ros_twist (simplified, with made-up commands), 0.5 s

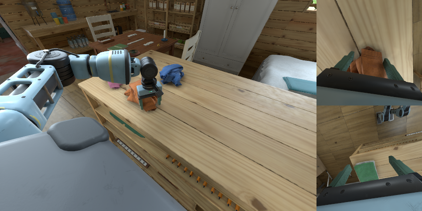R 324 -379 1147, 0 0 -100, 0 100 0, 110. L 516 357 846, 0 0 -100, -85 53 0, 85. Base. Head 38 45. Camera 187 50 1289, 56 43 -71, 61 -79 0

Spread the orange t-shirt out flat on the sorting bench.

right_twist: {linear: {x: 0.000, y: 0.000, z: 0.000}, angular: {x: 0.00, y: 0.00, z: 0.00}}
right_gripper: {position: 0.110}
left_twist: {linear: {x: 0.000, y: 0.000, z: -0.014}, angular: {x: 0.00, y: 0.00, z: 0.00}}
left_gripper: {position: 0.085}
cmd_vel: {linear: {x: 0.000, y: 0.000}, angular: {z: 0.000}}
head: {pan: 0.00, tilt: 0.00}
